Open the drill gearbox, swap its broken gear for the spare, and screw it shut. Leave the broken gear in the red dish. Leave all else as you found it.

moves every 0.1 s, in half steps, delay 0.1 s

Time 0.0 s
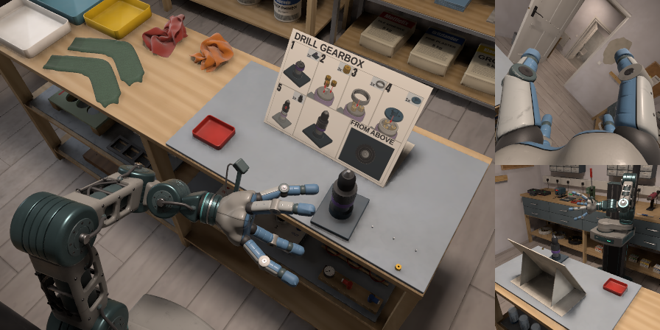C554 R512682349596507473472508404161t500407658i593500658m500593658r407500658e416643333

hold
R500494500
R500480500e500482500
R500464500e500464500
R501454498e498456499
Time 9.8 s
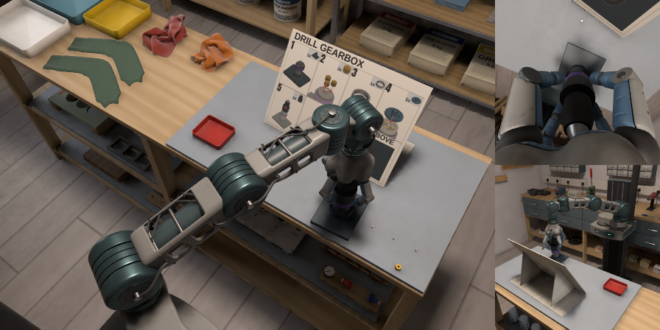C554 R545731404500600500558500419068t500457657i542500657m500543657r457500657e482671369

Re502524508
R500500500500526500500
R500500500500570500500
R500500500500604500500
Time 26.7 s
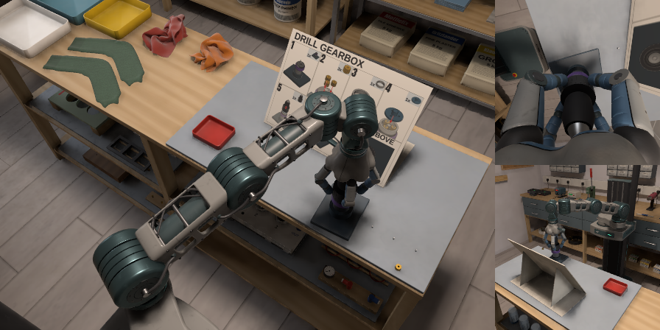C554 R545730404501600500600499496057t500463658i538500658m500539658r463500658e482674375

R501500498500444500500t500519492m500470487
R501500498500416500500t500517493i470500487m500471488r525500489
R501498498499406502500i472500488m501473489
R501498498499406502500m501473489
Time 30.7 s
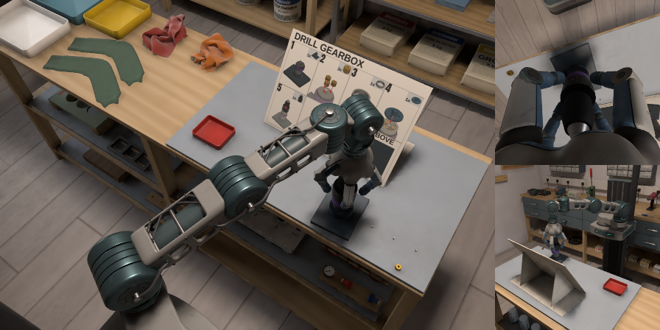C554 R545730404500600500513500599067t500457657i543500657m500543658r457500658e482674369

R499500502500564500500
R499500502500596500500
R500500500500606500500
R501500498500596500500t500510500i490500500m500495500r505500500
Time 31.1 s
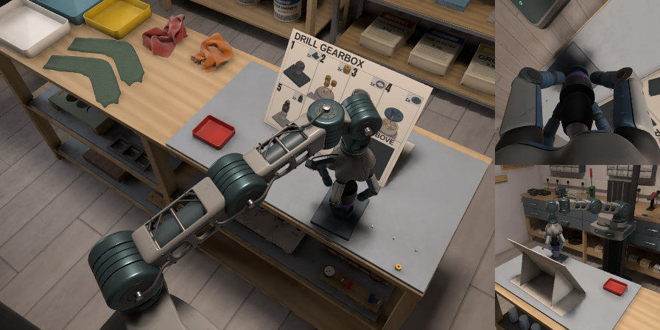C554 R545730404500600500561500580067t500457657i543500657m500543658r457500658e482675371

R500500500500572500500
R500500500498546499500t500505500i495500500m500495500r505500500
R501500498498520499500t500498500i501500500m500495500r505500500
Rm500498500r505500500
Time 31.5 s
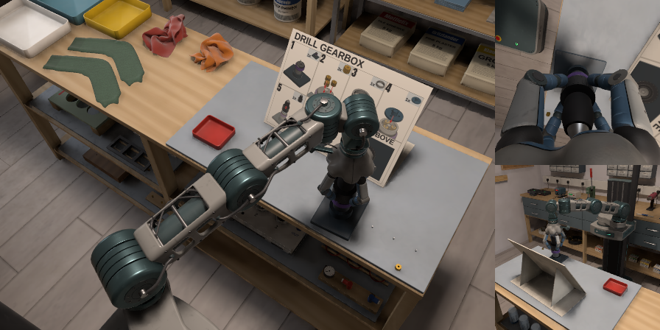C554 R545730404501600500590499543057t500463658i537500658m500539658r462500658e482674374

Rt500505499i492500498m500495499r505500499
Rt500515495i478500492m500481493r518500493
R499500502499480502500t500523491i466500485m500468486r531500486
R500500500500442500500t500523490i464500483m500466484r533500484
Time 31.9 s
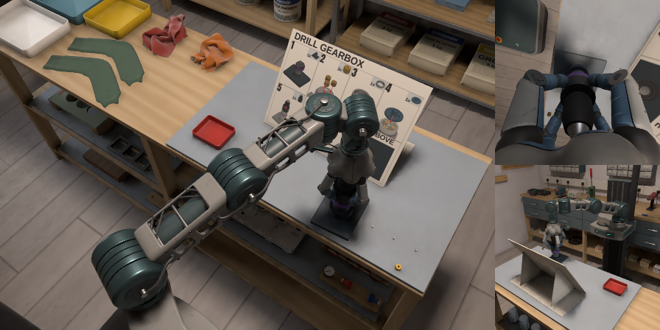C554 R545730404500600500590500544053t500465657i536500657m500536657r465500657e482674374

R500498500502410501500t500522491i466500484m500468485r531500485
R500498500502400501500t500521492i467500485m500469486r530500486
R502498501500398500500t500520492i468500485m500470486
R500498500500398500500r529500486
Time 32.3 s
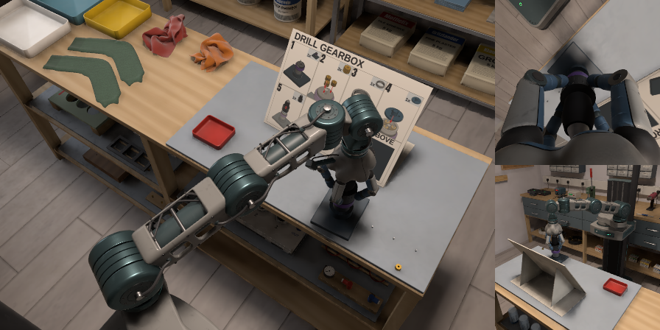C554 R545730404500600500545500589052t500465657i536500657m500536657r465500657e482675371

R500498500500410500500t500511497i482500494m500483494r517500494e503502495
R500498500500432500500t500501500i498500500m500498500r502500500
R500500500500458500500t500498500i502500500m500502500r498500500
R500500500500482500500t500496500i504500500m500504500r496500500
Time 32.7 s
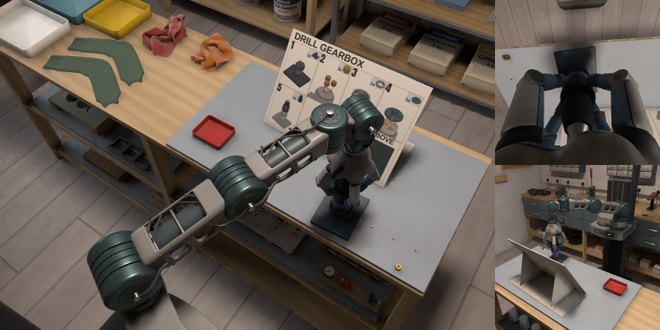C554 R545730404500600500487500599055t500464657i537500658m500537658r464500658e482674369

Rt500494499i506500499m500505499r494500499
R500500500500500500500t500494500m500505500r494500500
Rt500497500i503500500r496500500
R500500500500520500500
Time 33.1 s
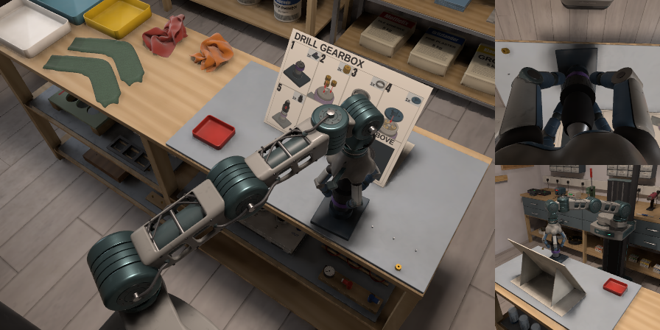C554 R545730404500600500482500598066t500457657i543500657m500542657r458500657e483674369

R500500500500560500500
R498500499500590500500
R500500500500602500500
R500500500500592500500t500510500i489500500m500490500r510500500
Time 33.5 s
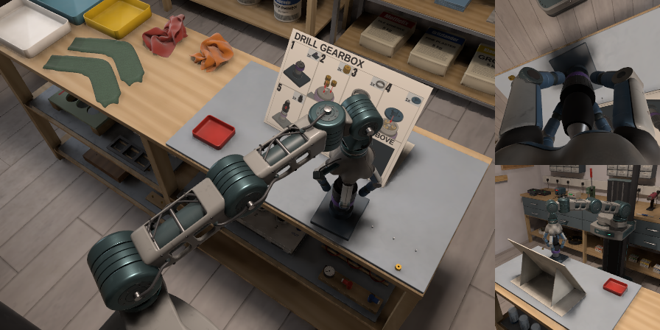C554 R545730404500600500530500595067t500457657i544500658m500543657r457500657e482675370

R500500500500570500500t500504499i492500498m500492498r508500498e504492521
R500500500498542499500t500502500i497500500m500497500r502500500
R500500500497518501500t500502500i496500499m500496499r503500499
Rt500512497i481500494m500482494r518500494
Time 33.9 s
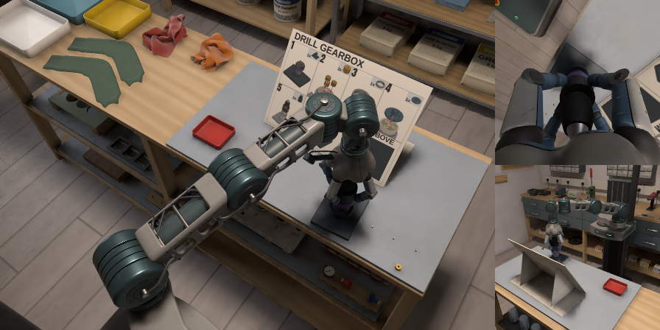C554 R545730404500600500569500572057t500462657i538500657m500538657r462500657e482675374

R500500500500500500500t500521492i469500486m500469487r531500487
R500500500t500523490i464500482m500464482r535500483
Ri465500483m500465483
R500500500500480500500
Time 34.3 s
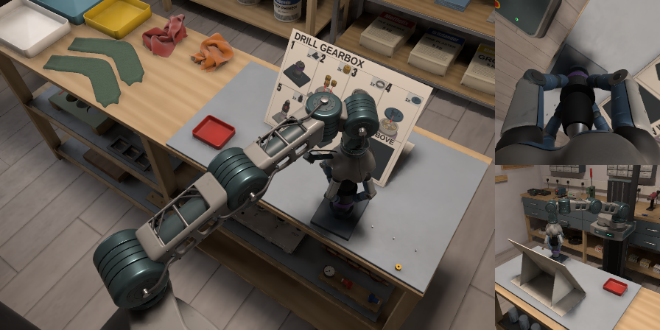C554 R545730404500600500569500572052t500465656i535500657m500535657r465500656e483674374

R500500500500440500500
R501500498500410500500
R500500500500400500500
R500500500499400502500
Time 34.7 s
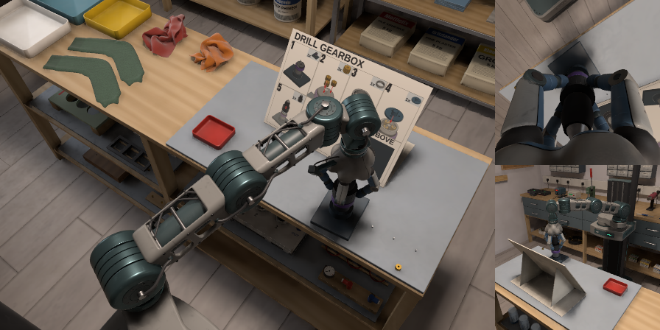C554 R545730404501600500528500596052t500465656i535500657m500535657r465500656e482674372

R500498500499400502500
R501498498502410501500t500512496i480500493m500480493r520500493
R501500498502432501500t500501500i498500500m500498500r502500500
R501500498500458500500t500498500i502500500m500502500r498500500
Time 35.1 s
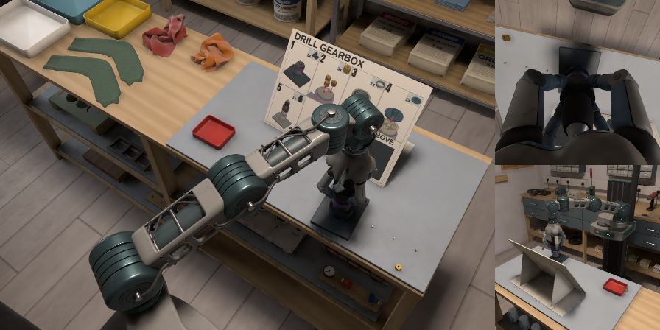C554 R545730404500600500460500592052t500465656i535500657m500536657r464500657e482673369

R500500500500482500500t500496500i504500500m500504500r496500500
R500500500500496500500t500496500r496500500
Ri503500500e494510515
Rt500498500i503500500m500503500r498500500
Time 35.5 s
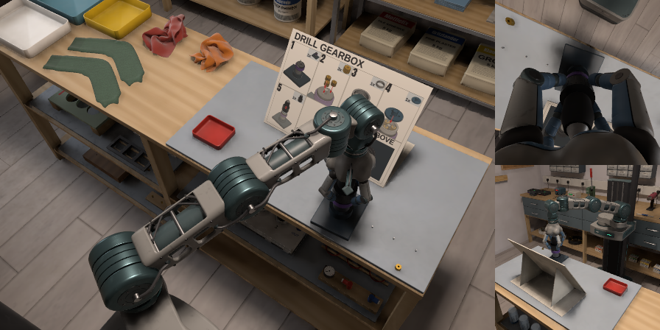C554 R545730404500600500448500586061t500460657i539500657m500540657r460500657e483673368

Rr498500500
Rt500498500i502500500
R501500498500516500500t500498501m500501500r498500500
R500500500500550500500i501500500m500501500
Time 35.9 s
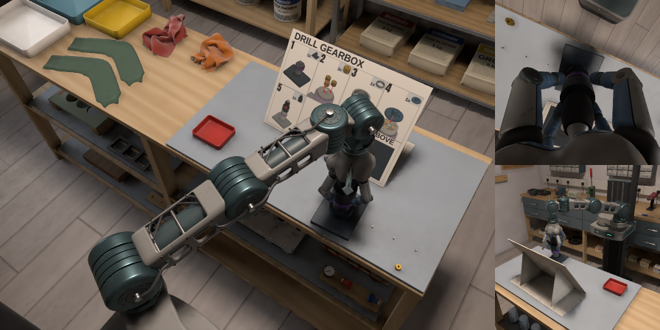C554 R545730404500600500450500586065t500458657i542500657m500542657r458500657e482675369

R500500500500578500500
R500500500500588500500
R500500500498588499500
R500500500498588499500
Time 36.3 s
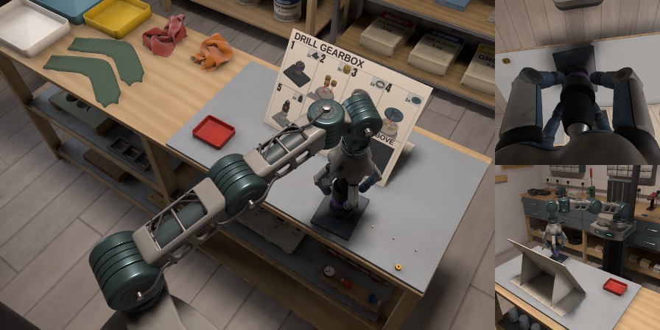C554 R545730404500600501504499600067t500457658i543500657m500543657r457500657e482675371

R500500500500578500500t500505500i495500500m500490500r510500500
R500500500500558500500
R500500500499536502500t500505500m500495500r504500500
R500500500499516502500t500505500i495500500m500501500
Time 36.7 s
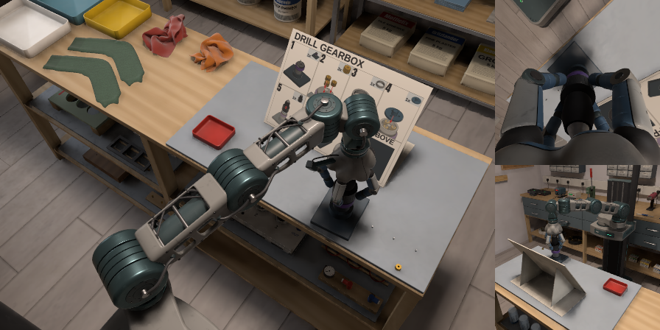C554 R545730404501600501553499585057t500461658i539500657m500537658r463500657e482674374

Rt500505500
Rt500503499i495500499m500493498r506500499
Rt500512495i482500493m500477492r520500493
R500502500500480500500t500519491i470500486m500467485r531500486
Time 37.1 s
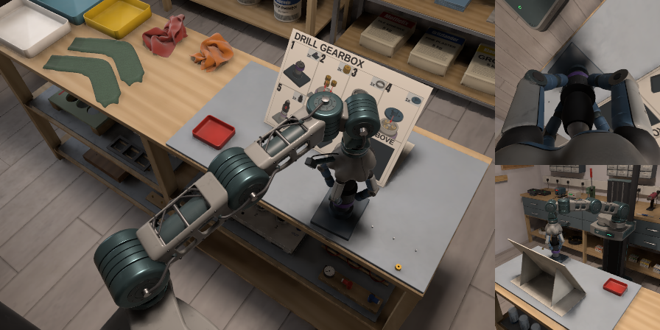C554 R545730404500600500556500583055t500464658i537500658m500537657r464500657e483674374

R500500500500442500500t500520491i469500486m500467485r531500486
R500500500500410500500t500520492i469500486m500467485r531500486
R500500500500400500500t500522491i467500484m500465483r533500484
R500498500500398500500i466500484
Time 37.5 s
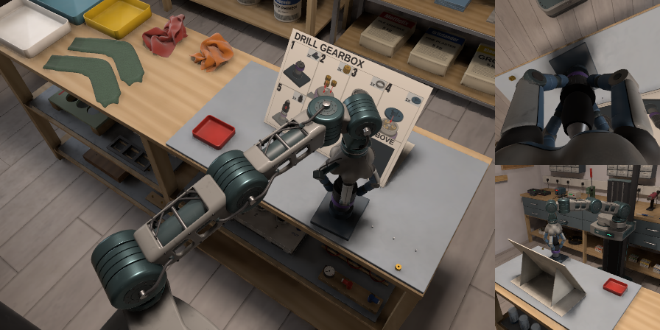C554 R545730404500600500512500599052t500465656i536500657m500535657r465500657e482674373

R500498500500400500500
R500500500500410500500t500512496i480500493m500479492r519500493
R500500500500432500500t500501500i498500500m500498500r502500500
R500500500500458500500t500498500i502500500m500502500r498500500
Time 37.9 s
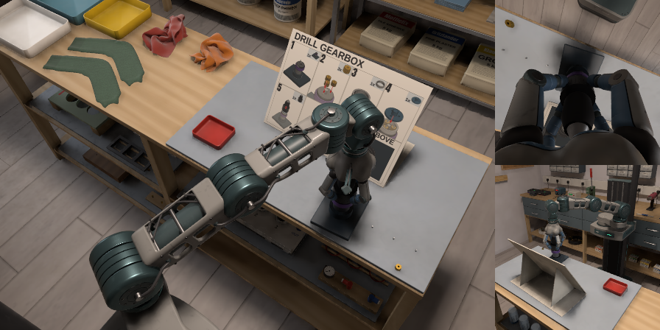C554 R545730404500600500445500584053t500465657i536500657m500536657r465500657e482672369

R500500500500482500500t500496500i504500500m500504500r496500500
Rt500496500i504500500m500504500r496500500e499528509
Re499528509
Rt500498500i502500500m500503500r497500500e499524509
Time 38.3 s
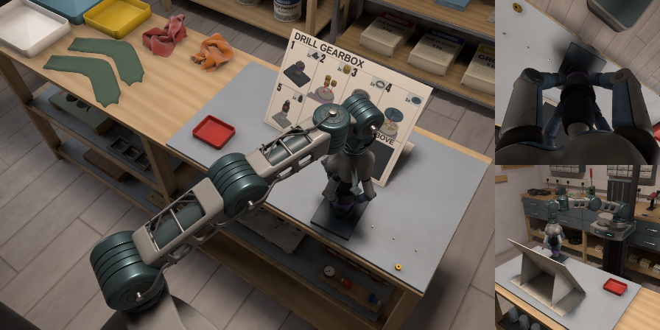C554 R545730404500600500435500576060t500461657i540500657m500539657r461500657e483671369

Rt500498500i502500500r497500500e499520509
Rm500502500e499520509
Re499520509
R500500500500520500500t500499500i501500500
R500500500500564500500
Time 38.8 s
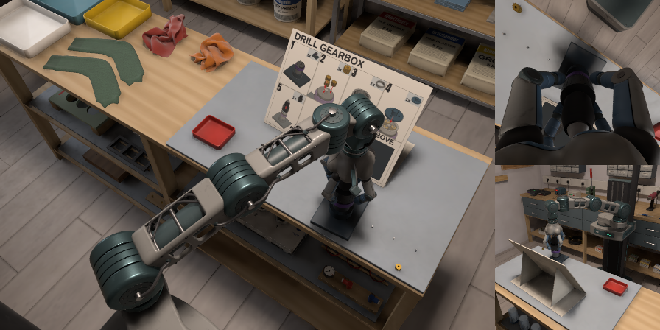C554 R545730404500600500436500577066t500458657i542500657m500543658r458500657e483672369

R500500500500600500500
R498500499500614500500
R498500499500606500500t500508501i495500500m500495500r509500500
R500500500500582500500t500510501i490500500
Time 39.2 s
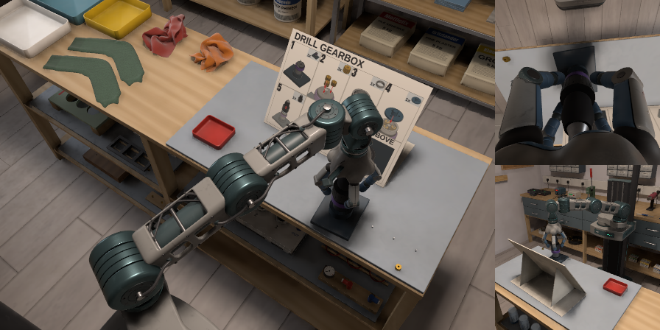C554 R545730404500600500503500600067t500457657i543500657m500543658r458500657e482674371

R500502500500554500500t500504500i495500500m500495500r505500500
R500502500498524499500i495500500m500495500r499500500
Ri501500500m500498500
R500500500499500502500t500510497i488500496m500490496r513500496
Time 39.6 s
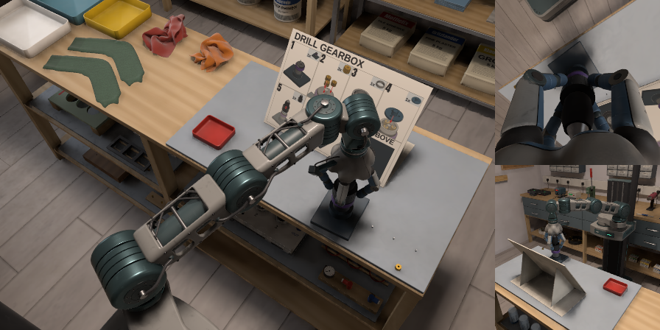C554 R545730404501600500536500593057t500462658i537500658m500538658r462500658e482674373

Rt500519494i475500490m500477491r527500490
Rt500526489i463500482m500465483r537500482
R500500500500484500500i465500483r535500483
R500500500500444500500t500523490i466500484m500467485r533500484
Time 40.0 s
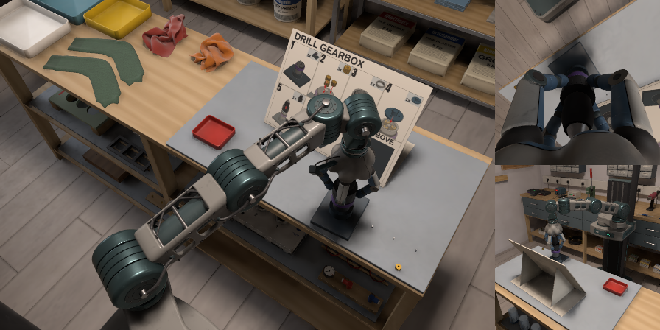C554 R545730404500600500536500593053t500465657i536500657m500536657r465500657e482674373

R500498500500412500500t500522491i467500485m500468486r532500485
R500498500502400501500i468500485m500469486
R500498500502400501500
R500498500500400500500i469500485m500470486
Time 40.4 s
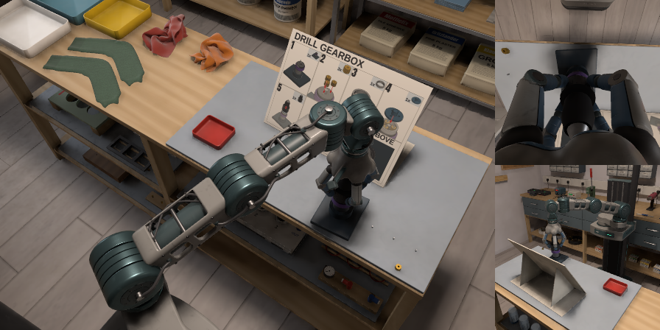C554 R545730404500600500472500596052t500465657i535500657m500536657r465500657e482674370

R500498500500408500500t500513496i480500493m500481493r520500493e500500500
R500498500500430500500t500502499i497500499m500497499r503500499e499506506
R500500500500454500500t500498500i502500500m500502500r498500500
R500500500500478500500t500497500i504500500m500504500r496500500
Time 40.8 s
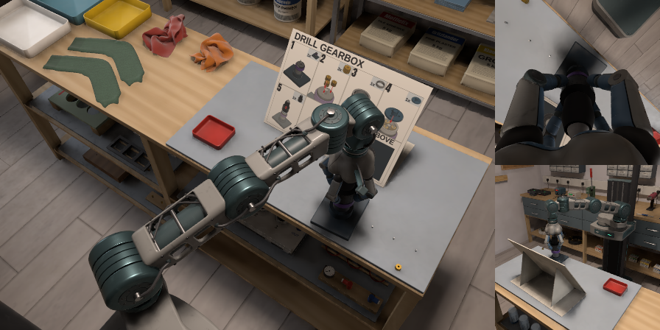C554 R545730404500600500423500564055t500464657i537500657m500537657r463500657e483674369

Rt500495500i505500500m500505500r495500500
Rt500494500i505500500m500505500r495500500
Rt500496500m500503500
R501500498500516500500
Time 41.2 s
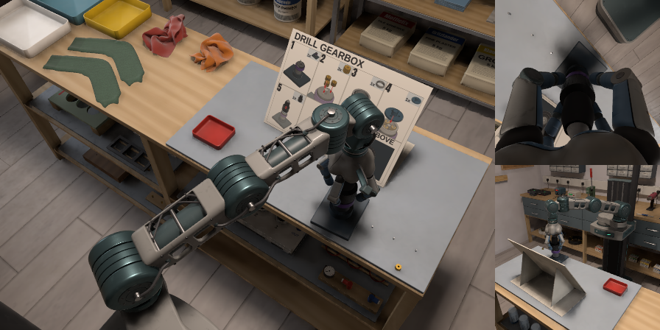C554 R545730404500600500419500559066t500458657i542500658m500542657r458500657e483674369

R501500498500554500500
R500500500500586500500
R499500502500598500500
R500500500498590499500t500509500i495500500m500491500r509500500
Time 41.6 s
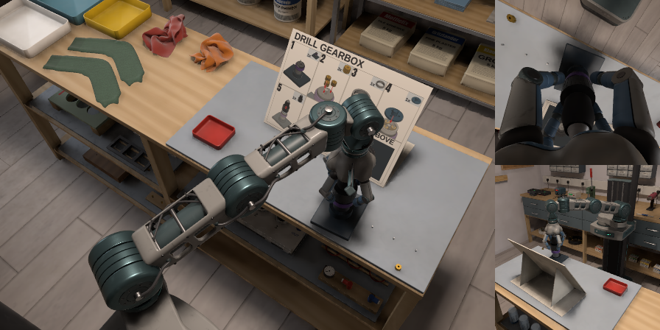C554 R545730404500600500453499588067t500457657i543500658m500543657r457500657e482675370

R500500500498568499500t500510500m500490500r510500500
R500500500500544500500t500504500i495500500m500495500r505500500
R500500500500520500500t500499500i495500500m500501500r499500500
Ri495500500e502498508
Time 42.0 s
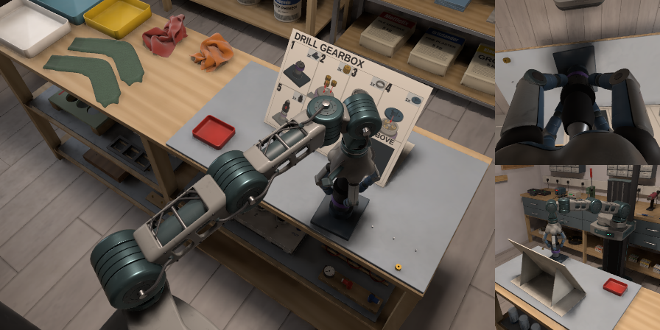C554 R545730404500600501497499600056t500463658i538500658m500538658r463500658e482674373

Rt500503499i496500499m500495499r505500499
Rt500513496i483500493m500480493r520500493
Rt500521492i470500486m500468486r532500486
R500500500500486500500t500524490i464500482m500464482r537500482
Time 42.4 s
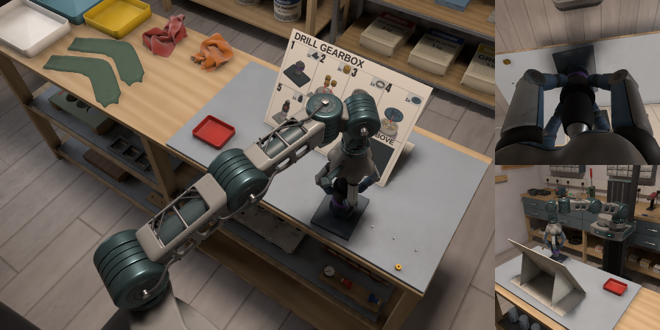C554 R545730404500600500497500600053t500464657i536500657m500536657r464500657e483674374

R500498500500450500500i466500483m500465483r535500483
R500496500500418500500t500522491
R500496500500406500500
R500496500500412500500
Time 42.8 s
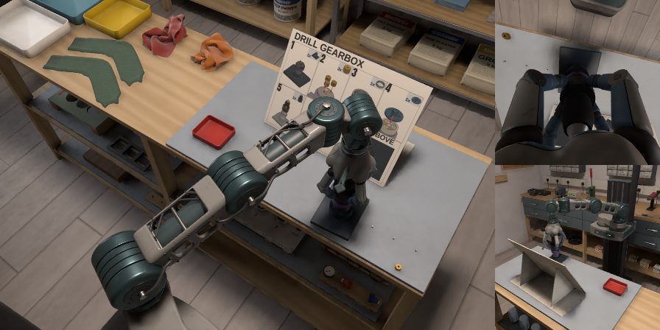C554 R545730404500600500456500590052t500465657i535500657m500536657r465500657e482674372

R500494500500434500500
R501492498502458501500
R501490498502480501500
R500492500
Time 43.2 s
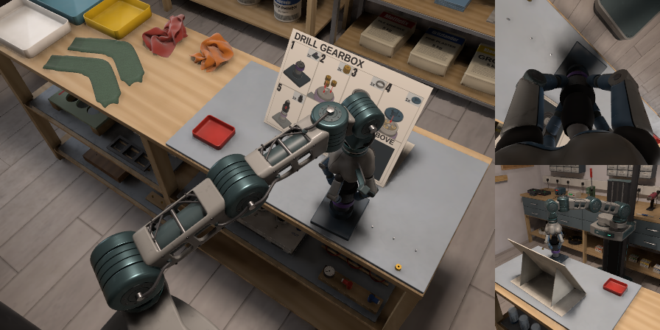C554 R545729404500600500422500562052t500465656i535500657m500536657r465500657e483673370

R500494500
R500496500
hold
hold
R500488500
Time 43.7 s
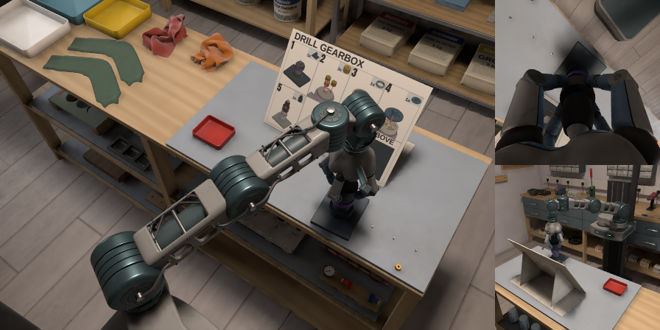C554 R545728404499600500421499562052t500465656i535500657m500536657r465500657e483674370

R500476500
R499460497
R499450497
R500442500e498422503
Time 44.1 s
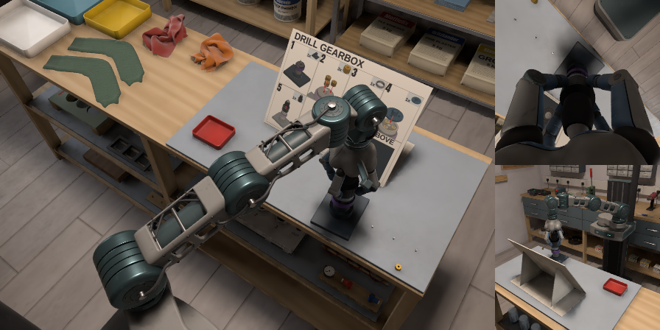C554 R545722404500600500421500562052t500465656i535500657m500536657r465500657e483671369

R500440500
R501450498
R499468497
R500482500
